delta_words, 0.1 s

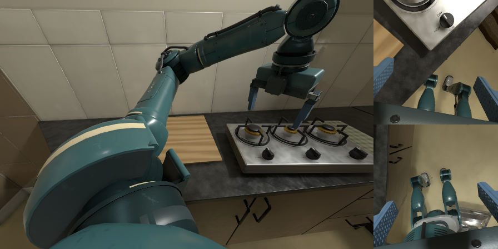R 377 -4 4, 0 100 0, 50 0 -87, 110. L 236 170 303, 14 98 10, 58 0 -81, 110. Base. Head 60 34. Camera 475, 0 56 83, 100 0 0

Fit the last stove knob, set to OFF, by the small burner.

done
